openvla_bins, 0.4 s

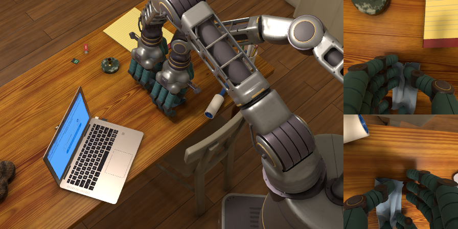R -1 -50 1988, -12 61 78, -70 51 -50, 30, tips 0 -30 232, 37 27 235, 0 28 235, -37 27 235. L -94 -157 2058, -7 57 82, 71 -55 44, 13, tips 0 22 231, 37 -19 234, 0 -19 234, -37 -20 234. Camera 1679, 2 -54 -84

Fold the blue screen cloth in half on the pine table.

128 128 128 128 128 128 41 128 128 128 128 128 128 128 128 128 128 128 128 126 129 127 129 129 127 38 128 134 128 128 125 128 128 125 128 128 125 128
